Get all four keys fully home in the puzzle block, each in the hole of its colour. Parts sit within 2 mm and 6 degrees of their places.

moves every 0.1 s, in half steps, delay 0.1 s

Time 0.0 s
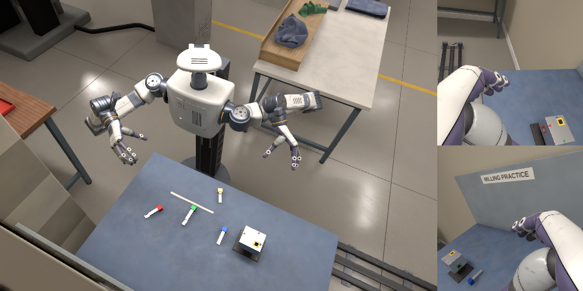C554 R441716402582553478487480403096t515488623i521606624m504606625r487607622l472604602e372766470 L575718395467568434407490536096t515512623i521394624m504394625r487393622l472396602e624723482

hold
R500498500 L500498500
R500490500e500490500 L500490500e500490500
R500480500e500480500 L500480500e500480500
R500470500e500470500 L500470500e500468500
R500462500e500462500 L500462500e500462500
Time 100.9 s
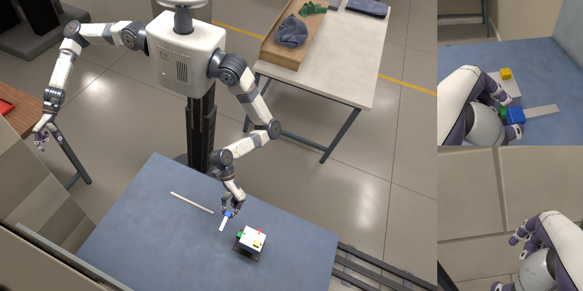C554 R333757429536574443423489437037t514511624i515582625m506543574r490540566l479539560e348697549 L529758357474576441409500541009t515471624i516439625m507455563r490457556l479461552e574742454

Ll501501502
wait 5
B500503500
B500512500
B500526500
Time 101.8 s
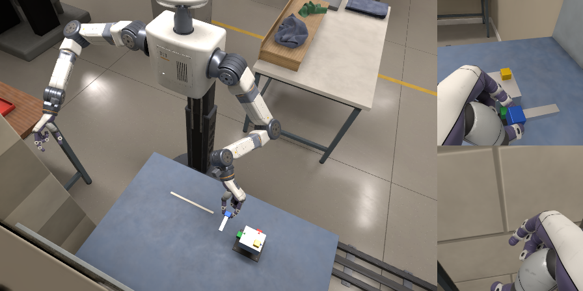C554 R334757429536574443423489437037t514511624i515582625m506543574r490540566l479539560e349697548 L529758357474576441409500541009t515471624i516439625m507455563r490457556l479462554e576742453

B500540500
B500551500
B500558500
B500563500
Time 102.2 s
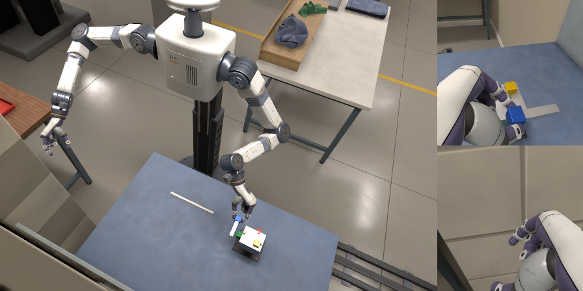C554 R350757422536574443423489437037t514511624i515582625m506543574r490540566l479539560e367697539 L545758349474576441409500541009t515471624i516439625m507455563r490457556l479462554e594742445

B500564499
B500561499
B500556500
B500548500
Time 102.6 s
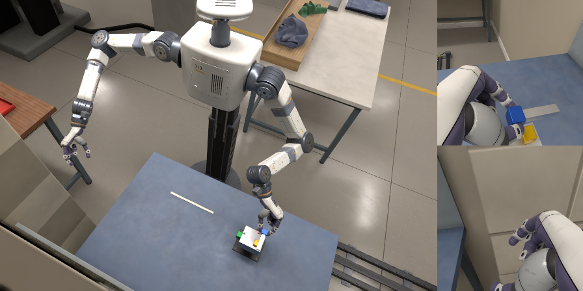C554 R374757410536574443423489437037t514511624i515582625m506543574r490540566l479539560e391697528 L570758338474576441409500541009t515471624i516439625m507455563r490457556l479462554e618742434

B500537500
B500524500
B500511500
hold
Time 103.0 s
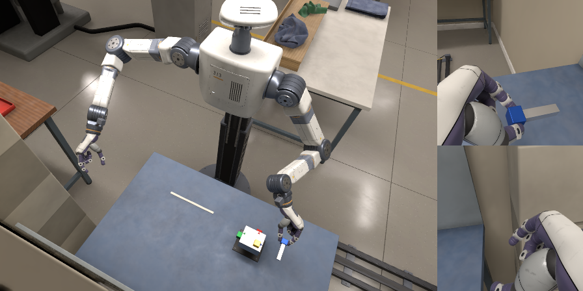C554 R388757404536574443423489437037t514511624i515582625m506543574r490540566l479539560e402697524 L584758331473576441409500541009t515471624i516439625m507455563r490457556l479462554e628742429

hold
hold
hold
hold
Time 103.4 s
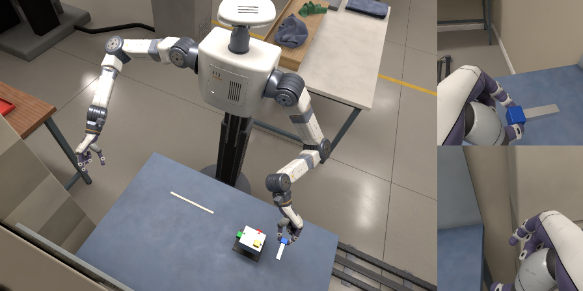C554 R386757405536574443423489437037t514511624i515582625m506543574r490540566l479539560e401697524 L582758332474576441409501541009t515471624i516439625m507455563r490457556l479462554e628742429

hold
hold
hold
hold
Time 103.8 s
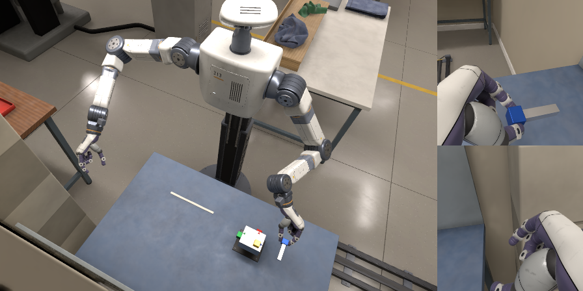C554 R387757404536574443423489437037t514511624i515582625m506543574r490540566l479539560e401697524 L583758332474576441409500541009t515471624i516439625m507455563r490457556l479462554e628742429

hold
L499496487503508502500
L496492476510516504500
L496488462514524504500
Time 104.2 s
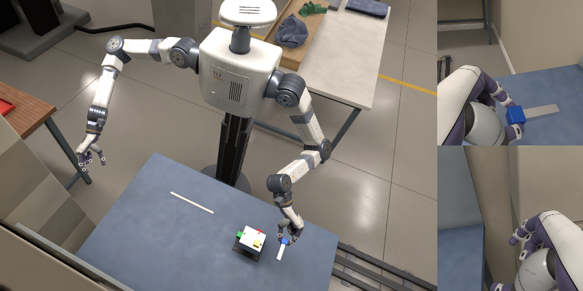C554 R387757405536574443423489437037t514511624i515582625m506543574r490540566l479539560e402697524 L582758331471577443410499544009t515471624i516439625m507455563r490457556l479462554e629741427

L497488453518530505500
L500486448518536505500
L502488449518538505500
L502492456516540505500e532452461
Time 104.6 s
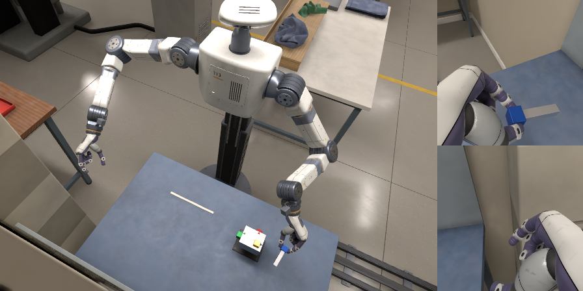C554 R387757404536574443423489437037t514511624i515582625m506543574r490540566l479539560e401697524 L581756322459582460421490561009t515471624i516439625m507455563r490457556l479462554e633734418

L501494461513540506500
L500498467511540509500
L498502473508542510500
L500508478507542511500
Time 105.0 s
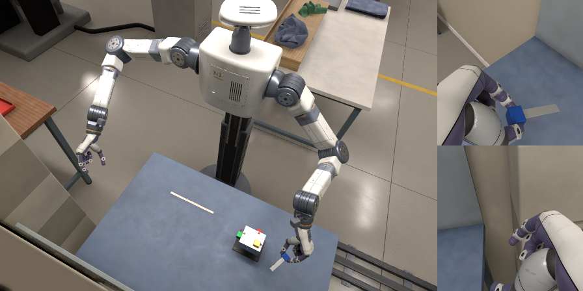C554 R387757405536574443423489437037t514511624i515582625m506543574r490540566l479539560e402697524 L580755316447582480441481579009t515471624i516439625m507455563r490457556l479462554e638726412

L502514482504540512500
L507522485501540513500
L512528489500540512500
L519536493495540511500
